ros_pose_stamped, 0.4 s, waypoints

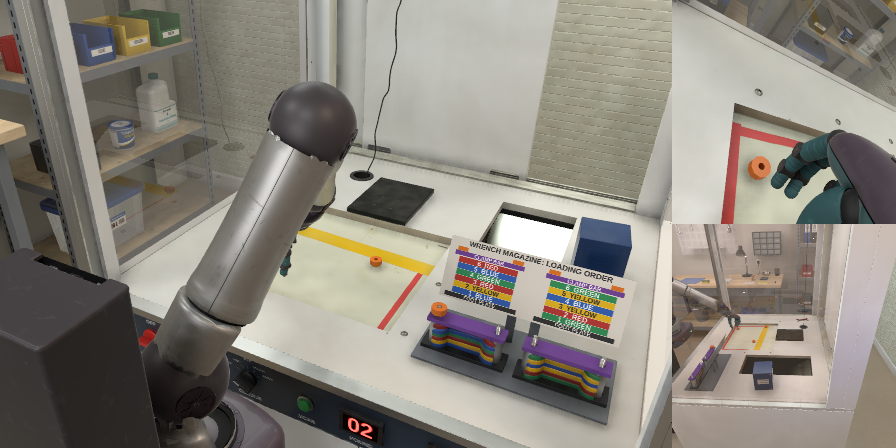R 495 143 42, 0 0 -100, 44 90 0, 33, tips 15 23 124, 24 71 125, 6 71 126, -10 40 66, -22 39 60. Base. Camera -337 -417 693, 78 40 -49, 46 -89 1
pose: {position: {x: 0.4947, y: 0.1426, z: 0.0417}, orientation: {x: -0.225, y: -0.974, z: 0.002, w: 0.001}}
gripper: {position: 0.0335}
thumb: {thumb_x: 0.0151, thumb_y: 0.0225, thumb_z: 0.1244}
index: {index_x: 0.0243, index_y: 0.0709, index_z: 0.1249}
middle: {middle_x: 0.0063, middle_y: 0.0711, middle_z: 0.1256}
ring: {ring_x: -0.0098, ring_y: 0.0398, ring_z: 0.0658}
little: {little_x: -0.0216, little_y: 0.0390, little_z: 0.0598}
base: {forward: 0.0000, left: 0.0000, turn_left: 0.000}

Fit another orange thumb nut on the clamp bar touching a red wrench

pose: {position: {x: 0.4996, y: 0.1828, z: 0.0325}, orientation: {x: 0.014, y: -1.000, z: 0.002, w: -0.001}}
gripper: {position: 0.0337}
thumb: {thumb_x: 0.0148, thumb_y: 0.0224, thumb_z: 0.1244}
index: {index_x: 0.0244, index_y: 0.0713, index_z: 0.1250}
middle: {middle_x: 0.0063, middle_y: 0.0710, middle_z: 0.1256}
ring: {ring_x: -0.0099, ring_y: 0.0397, ring_z: 0.0658}
little: {little_x: -0.0214, little_y: 0.0390, little_z: 0.0598}
base: {forward: 0.0000, left: -0.0001, turn_left: -0.001}
